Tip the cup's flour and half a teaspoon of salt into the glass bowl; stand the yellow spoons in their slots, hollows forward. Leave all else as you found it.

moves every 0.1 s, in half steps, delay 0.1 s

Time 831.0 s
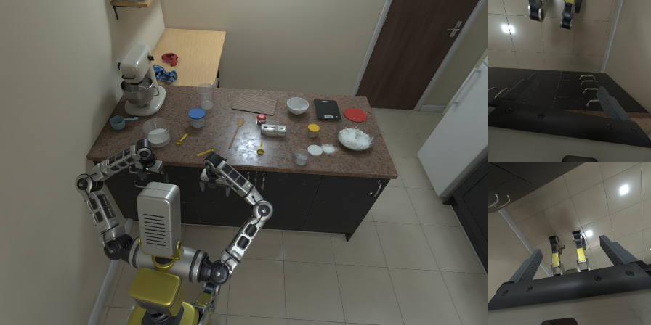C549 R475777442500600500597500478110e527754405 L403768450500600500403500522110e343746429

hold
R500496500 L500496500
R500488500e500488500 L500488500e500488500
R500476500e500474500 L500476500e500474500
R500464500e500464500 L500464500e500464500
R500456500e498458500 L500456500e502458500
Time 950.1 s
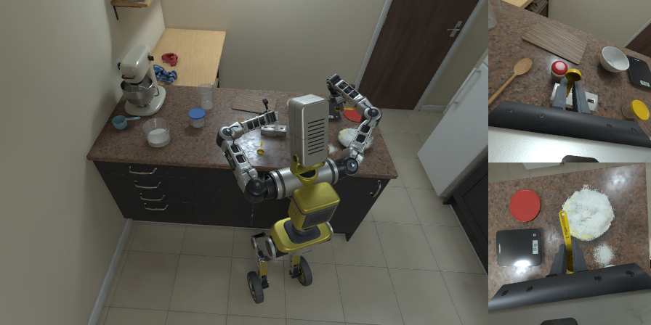C549 R653755582547588505512500401012e663718517 L544767580504555583600495498012e487730488

L504540523502502502500
L501526514
L499516508500500500500
hold
hold
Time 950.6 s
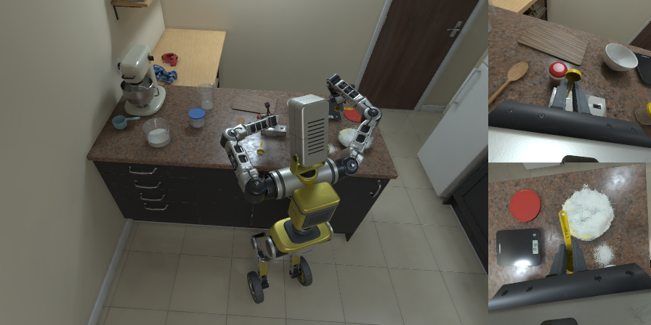C549 R653755582546588505512500401012e663718517 L545775585503553585600500497012e491735490

L500500500
hold
hold
L496506500
L492512499
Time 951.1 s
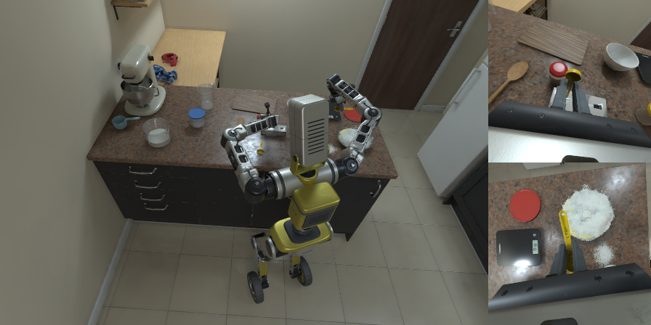C549 R653755582546588505512500401012e663718517 L545776585503553585600500497012e491735491

L492516499
L494516499
L496516500
L498518500
L500526500
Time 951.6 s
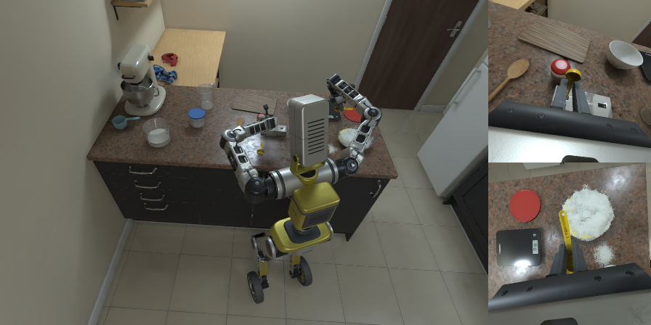C549 R653755582546588505512500401012e663718517 L544779585503553585600500497012e490737490

L502532500
L500534500
L500534498
L500522498
hold
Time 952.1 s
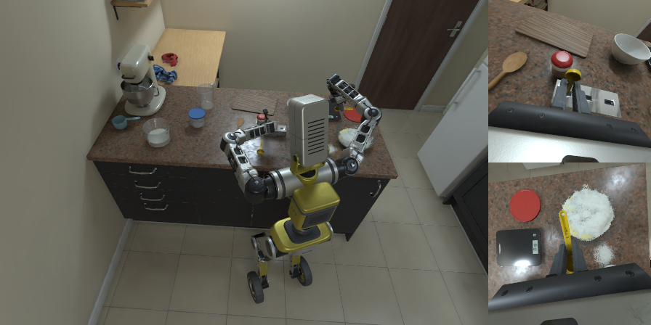C549 R653755582546588505512500401012e663718517 L544788585503553585600500497012e490742491

hold
L500500500500500500518
hold
hold
hold
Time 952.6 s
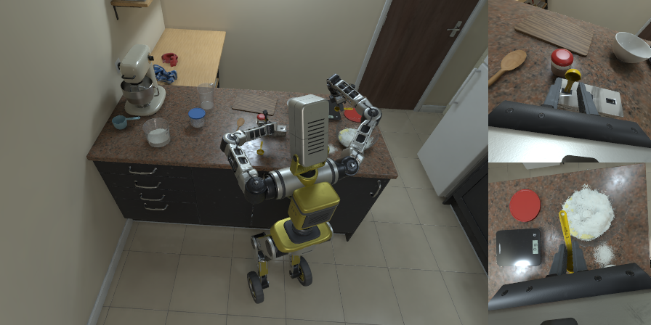C549 R653755582546588505512500401012e663718517 L544789585503553585600500497030e490743491

L498498498
L498486480
L498472460
L497454447
L498440445
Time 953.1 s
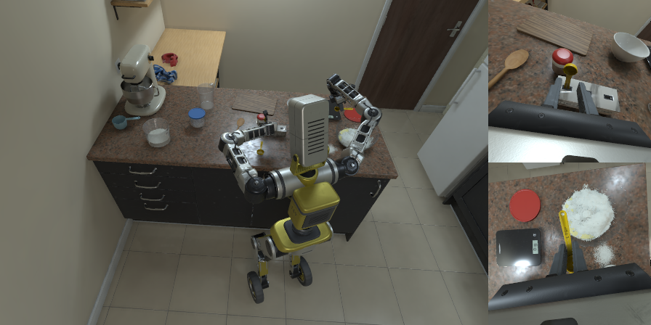C549 R653755582546588505512500401012e663718517 L543786581503553585600500496030e487741489

L499432454e476446479
L500430464e484450482
L501438474e490458485
L500454482e491468487
L499474490e497484494
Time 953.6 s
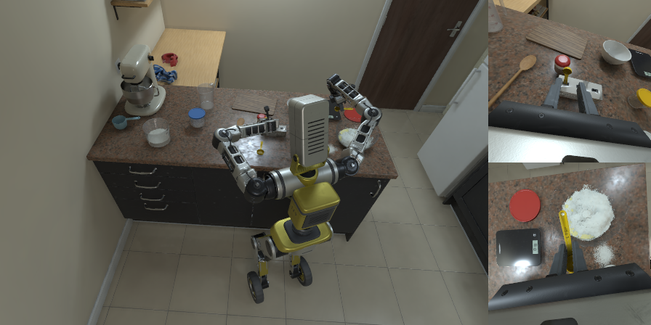C549 R653755582546588505511500401012e663718517 L543769569503553585600500497030e481729484

hold
hold
hold
R475504505514508505500 L480490478
R446508513527518509500 L461478454
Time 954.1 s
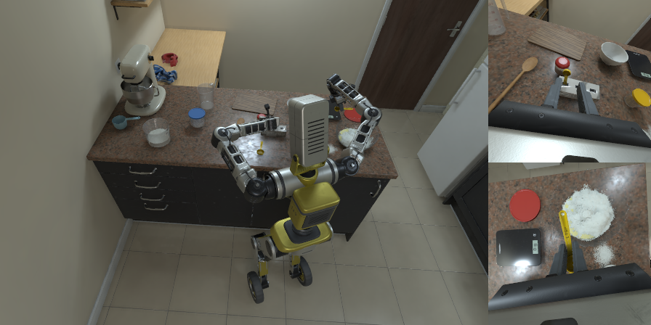C549 R653755582546588505512500401012e663718517 L543766568503553585600500497030e481727483

R420508516537524514500 L441466430
R405508520542528520500 L430462416
R399510520546532525500 L429460414
R396512517547534529500 L432462417
R390512513547534533500 L445470430
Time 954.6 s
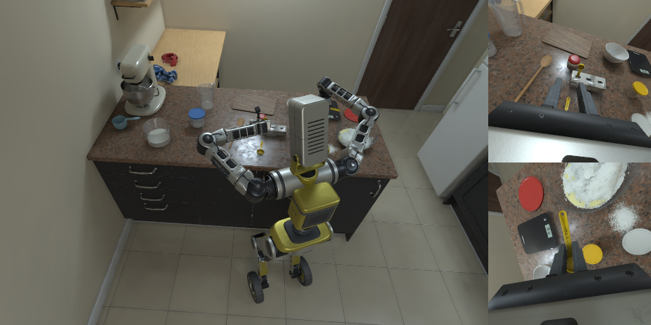C549 R632758586537589526486533407012e660718519 L528757550503553585600500497030e464723467

R389512509544534537500 L457478447
R389510507542532539500e475498511 L477488471
R389510503540532542500e470498513
R390508497540532544500 L500500500
R392508491537530546500
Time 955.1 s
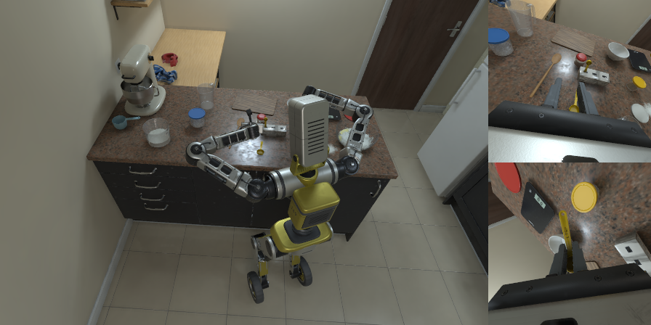C549 R602761588520583553446554436012e653719523 L518752538503553585600500497030e455722453

R393506485533528550500
R395506481531526553500
R400508479530524555500
R406508478528522555500e458516516
R416508477523518553500e460516514
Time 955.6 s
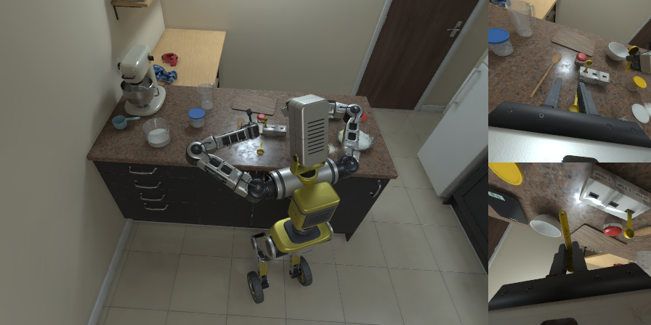C549 R573763584501567574411535469012e643722527 L518752538503553585600500497030e456722453

R430512479519514546500
R450528493514510536500
R469542509510506523500
R486544519505502513500
R498538522
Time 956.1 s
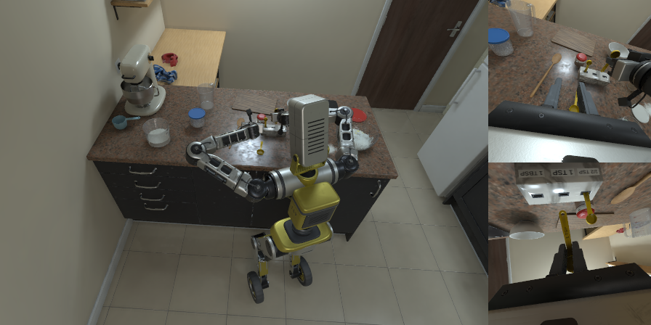C549 R556769581488552584401503484012e634729531 L518752538503553585600500497030e456722453

R502528516
R503516510
R502506504
hold
hold
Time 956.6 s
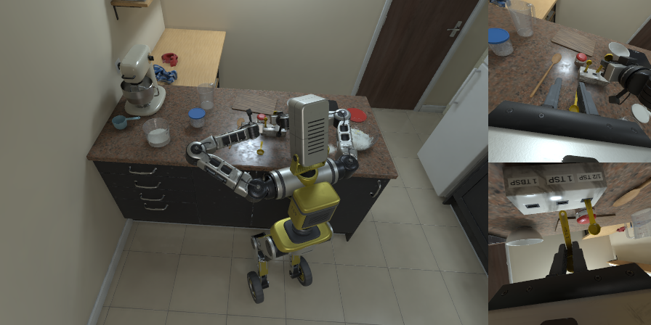C549 R556775585487551585401501484012e634733532 L518752538503553585600500497030e456722453

R500500500
hold
R500500498
hold
R500498500500502500500
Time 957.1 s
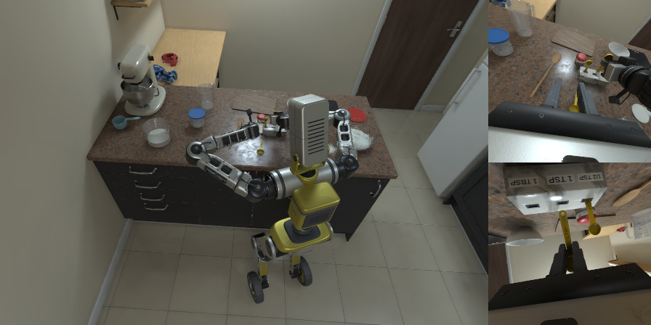C549 R556775585487551585401501484012e634733532 L518752538503553585600500497030e456722453

R500498500
hold
R498502500
R496508502
R496514502500498502500
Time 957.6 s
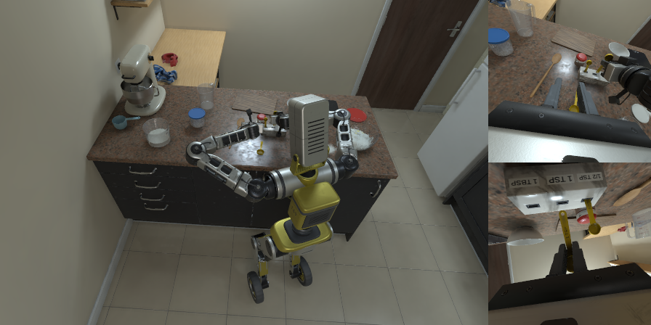C549 R556775585488551585401501485012e634733532 L518752538503553585600500497030e455722453

R496516502
R498518500
R498518500
R500520500e498502500
R500524500
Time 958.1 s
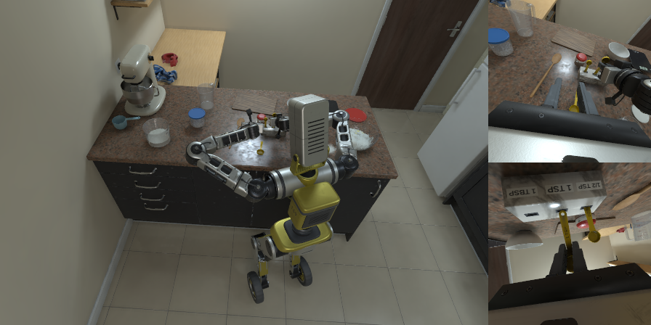C549 R555779585487551585401501484012e633736532 L518752538503553585600500497030e456722453

R500528500
R500534500
R500534500
R500522500
hold
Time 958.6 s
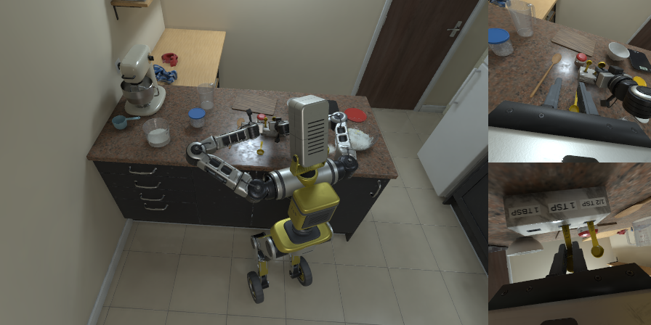C549 R555787585487551585401501484012e632739532 L518752538503553585600500497030e456723453

hold
hold
R500500500500500500518
hold
hold
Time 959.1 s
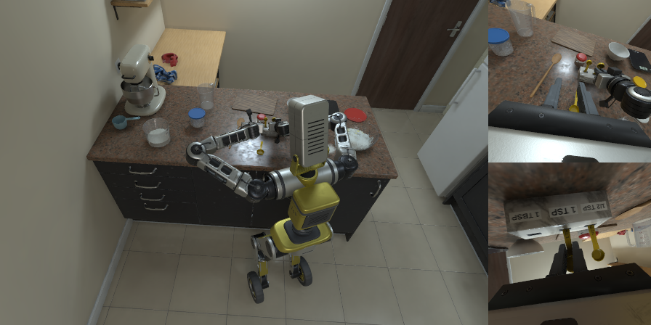C549 R555788585487551585401500484017e632740532 L518752538503553585600500497030e456723453

hold
R501494488
R505482468
R507466452
R510450445
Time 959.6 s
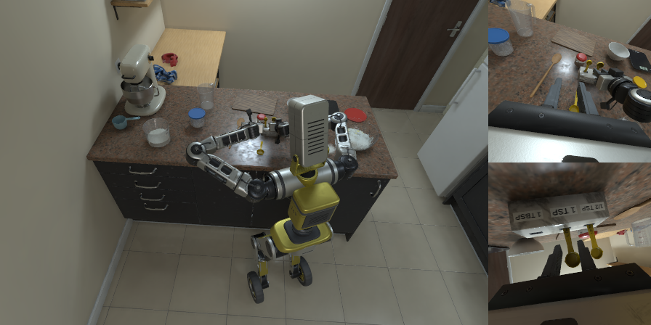C549 R556786582486551585401500484030e633739532 L518752538503553585600500497030e456723453

R507438448e515458493
R508432459
R505434470
R504444478
R501462486
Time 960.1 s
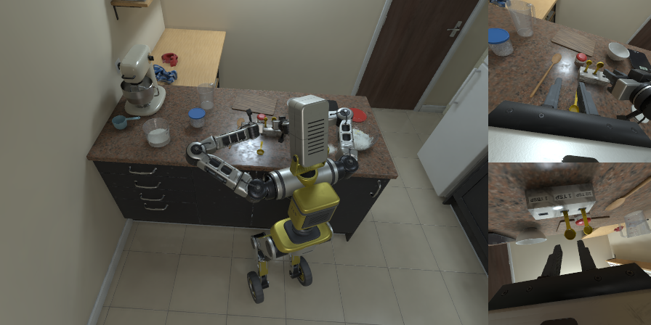C549 R558770570486551585401500484030e636730531 L518752538503553585600500497030e456723453

hold
hold
R500500502
hold
R498502498501496494500 L489490493
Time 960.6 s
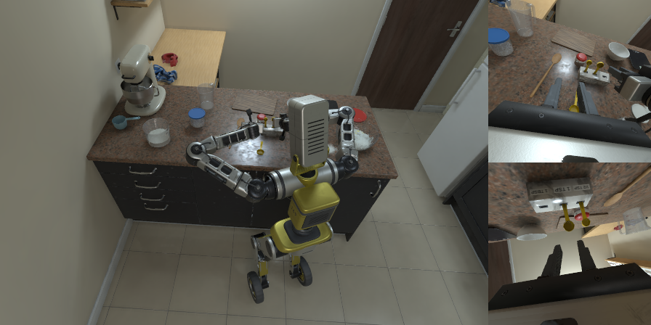C549 R558766568487551585401500484030e637727530 L518752538503553585600500497030e456723453

R492506495500490480500 L470470481
R485510488500482466500 L449448465
R484514484499476456500 L433434453e473494411
R484518484497472449500 L429428446
R482516484497468447500 L431430445
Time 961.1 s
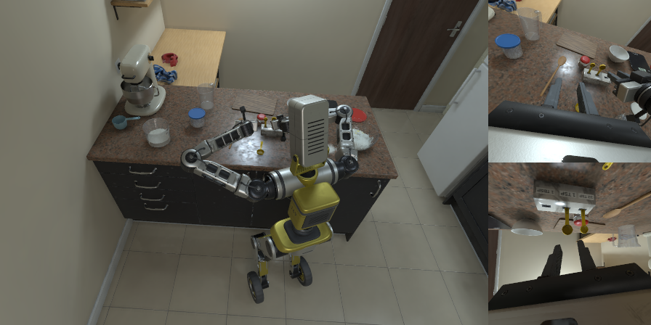C549 R556768566488554583407522472030e633725530 L508742531503553585600500497030e451722440

R480518482498466445504 L441440450
R482518480498466445500e463474492 L454452457
R482520480496466445497 L471468471
R482518482495464447500 L487486487
R482518482493462447500
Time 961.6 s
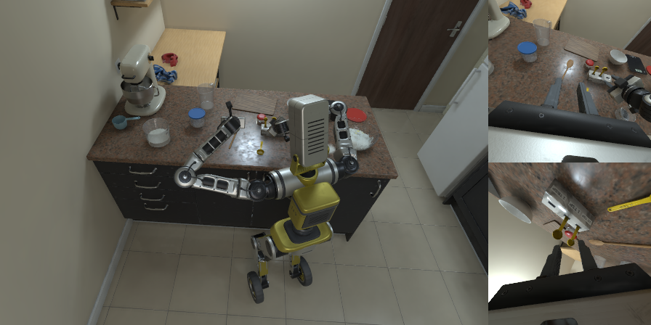C549 R551772561493561579442561447031e623719528 L494727519503553585600500496030e448725423

R484518482493462447500
R482518478493462449500
R482518478493460451500
R482518480493460451505
R484518480491458451500
